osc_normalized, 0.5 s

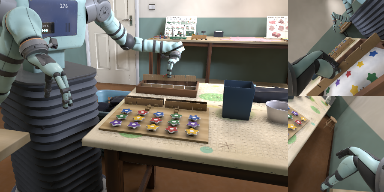R 420 -196 170, 0 0 -100, 100 0 0, 81, tips 13 -10 103, 18 89 104, 3 89 105. L 280 521 68, 14 -36 -92, -44 82 -38, 0, tips 14 -39 102, 18 -44 105, 7 -48 105. Base. Camera 936 -476 364, -61 73 -32, 77 64 0

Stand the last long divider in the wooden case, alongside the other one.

[0.000, 0.000, 0.000, 0.000, 0.000, 0.000, -1.00, 0.000, 0.000, 0.000, 0.000, 0.000, 0.000, 0.000, 0.000, 0.000, 0.031, 0.004, -0.020, -0.015, 0.000, -0.066, 1.00, 0.000, 0.000, 0.000, 0.000, 0.000, 0.000, 0.000, 0.000, 0.000, 0.000, 0.000, 0.000]
